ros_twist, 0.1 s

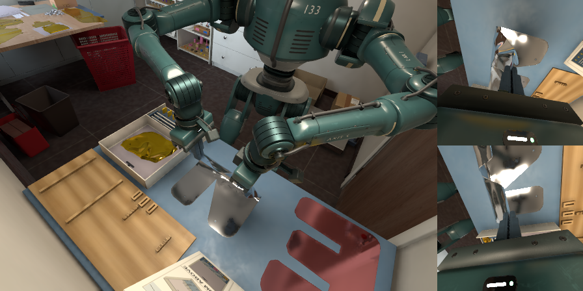R 486 -69 908, -7 15 -99, 98 -16 -10, 2. L 508 75 906, -12 -15 -98, 98 -17 -9, 2. Base. Camera 820 120 1371, -63 -25 -74, -45 89 8

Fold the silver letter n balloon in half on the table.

right_twist: {linear: {x: 0.125, y: -0.021, z: -0.108}, angular: {x: 0.00, y: 0.00, z: 0.00}}
right_gripper: {position: 0.005}
left_twist: {linear: {x: 0.136, y: -0.025, z: -0.099}, angular: {x: 0.00, y: 0.00, z: 0.00}}
left_gripper: {position: 0.005}
cmd_vel: {linear: {x: 0.000, y: 0.000}, angular: {z: 0.00}}
